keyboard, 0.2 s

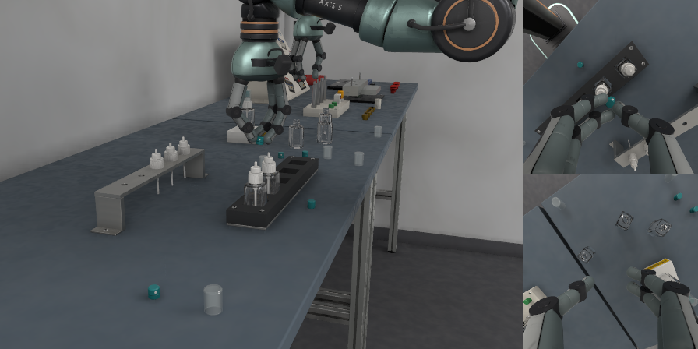R 119 151 1447, 0 100 0, -70 0 -72, 45, tips 0 -32 145, 12 30 146, -12 30 147. L -5 189 883, -1 100 0, -89 0 -46, 0, tips 0 11 144, 12 -12 147, -12 -1 143. Base. Camera 1164, 0 28 96, 100 0 0

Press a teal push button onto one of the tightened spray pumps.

L> d9 f2 w8 x1
